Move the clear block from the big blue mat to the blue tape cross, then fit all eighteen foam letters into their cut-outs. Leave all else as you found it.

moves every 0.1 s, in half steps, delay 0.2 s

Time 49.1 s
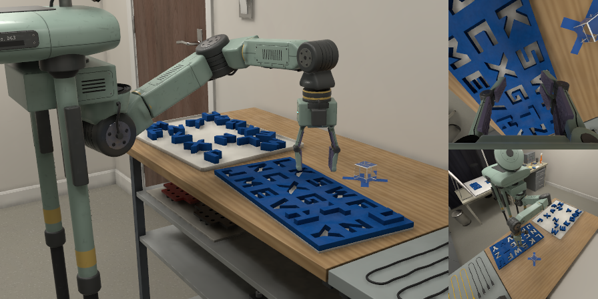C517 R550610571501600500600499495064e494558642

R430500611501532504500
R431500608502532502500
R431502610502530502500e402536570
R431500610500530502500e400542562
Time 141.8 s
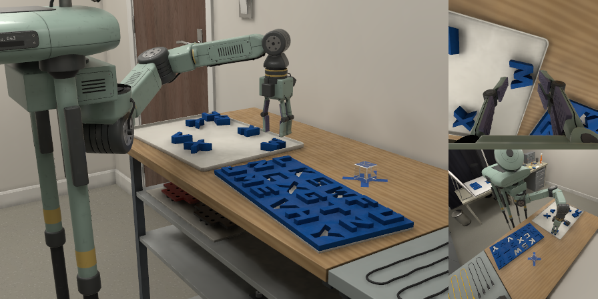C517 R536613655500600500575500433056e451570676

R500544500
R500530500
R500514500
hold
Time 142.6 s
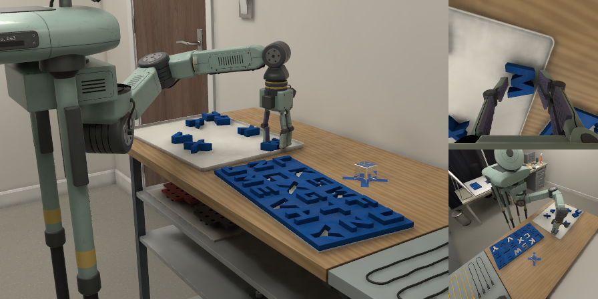C517 R537621655500600500575500433056e450574677

hold
hold
hold
hold
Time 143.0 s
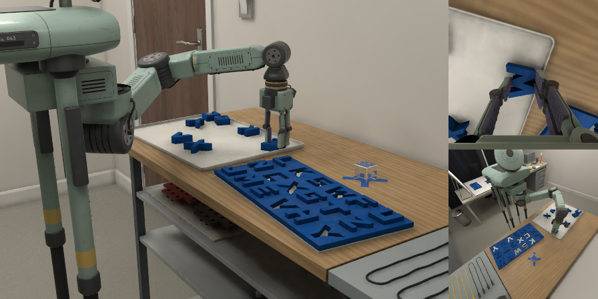C517 R537621655500600500575500433042e450574677

hold
R500500500
R500496500
R500492500
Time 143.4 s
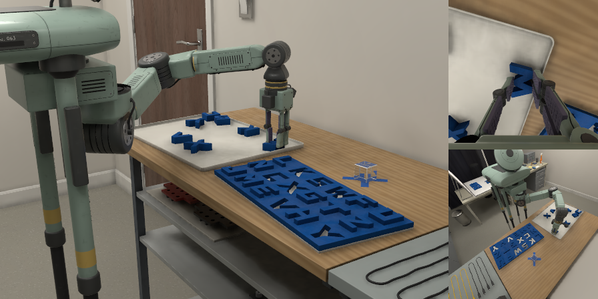C517 R537621655500600500574500433034e450574677

R500480500
R500468500500500500497
R500466500500500500496
R500474500500500500508
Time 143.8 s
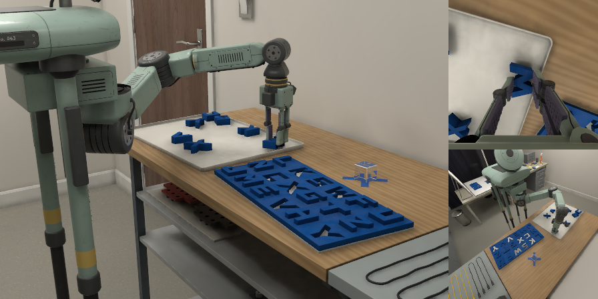C517 R537618655500600500575500433033e450573677

R500486500
R500494500500500500490
hold
R500500500500500500509
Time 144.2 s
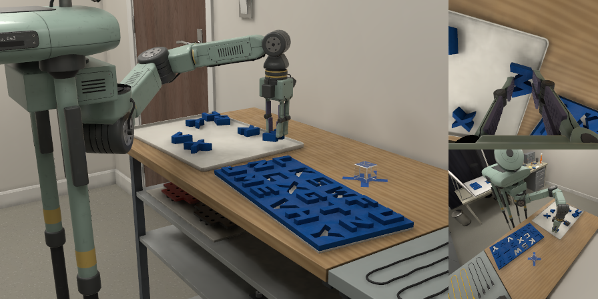C517 R536613655500600500575500433032e451570676

hold
R500500500500500500490
hold
R500500500500500500509
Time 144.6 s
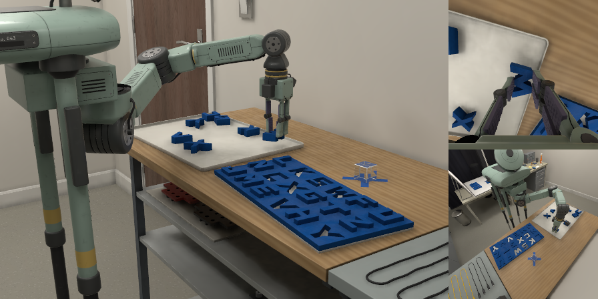C517 R536613655500600500575500433032e451570676

hold
R500500498
R505494489500508500500
R508488473500518500500
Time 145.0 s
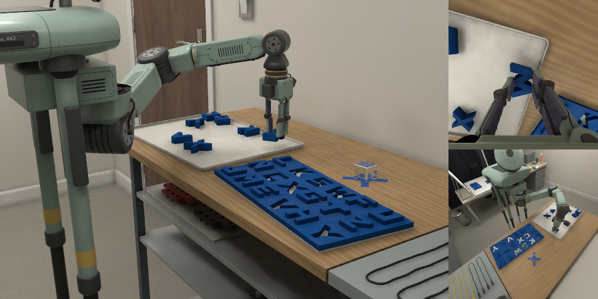C517 R536613655500600500575500433032e451570676

R516486448500532500500
R521488425500546500500
R528494404500556500500
R533498387500566500500
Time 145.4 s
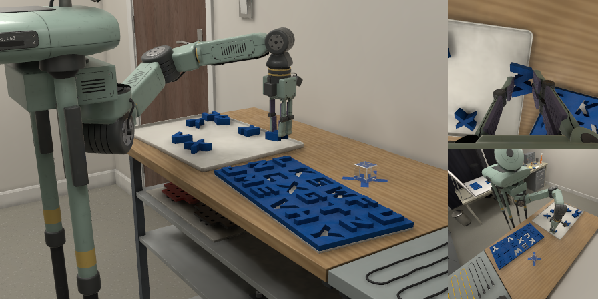C517 R539611647500600500562500421033e454569675

R535500381498570500500
R534500383498568500500e578514462
R534500383500568500500
R534500383500568500500
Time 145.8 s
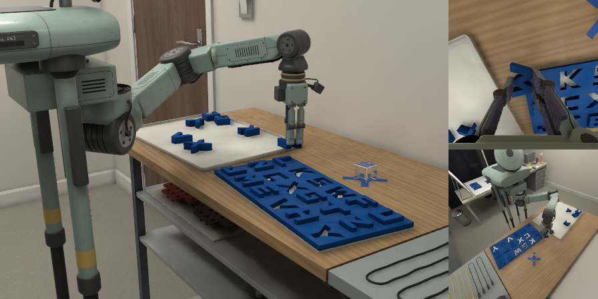C517 R546610623500600500518500402033e468569669

R533500380498568500500
R532500382498568500500
R534500385500568500500
R534502383500570498500e563484420
